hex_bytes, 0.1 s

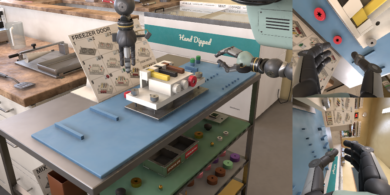R 310 437 1344, -75 0 66, 0 -100 0, 15, tips 0 -17 145, 23 15 147, 0 16 147, -23 14 146. L -88 408 1207, -1 100 4, 6 4 -100, 54, tips 0 36 145, 23 -36 146, 0 -35 146, -23 -36 146. Base. Camera 566, -2 42 91, 100 4 0

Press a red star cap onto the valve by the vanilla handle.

7FA801800800800800E1E80080080080080080080080080080080080080E7AF8D380F806724908800800800800800800800800800800800800800800800
